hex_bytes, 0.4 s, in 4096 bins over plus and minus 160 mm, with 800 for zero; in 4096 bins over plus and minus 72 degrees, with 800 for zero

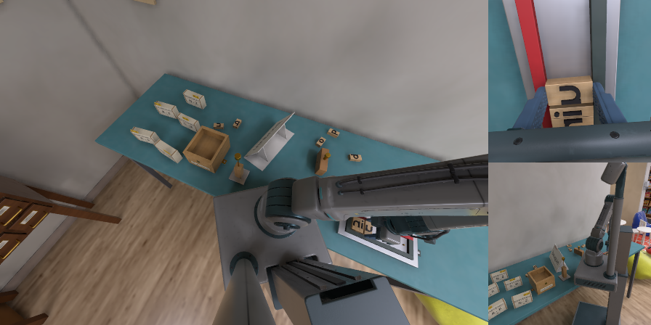R 505 705 60, 0 100 0, -41 0 -91, 55. Base. Head -12 63. Camera 747, 0 89 45, 100 0 0

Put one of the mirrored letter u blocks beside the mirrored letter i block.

7BE80C80680080080097C802800801800800
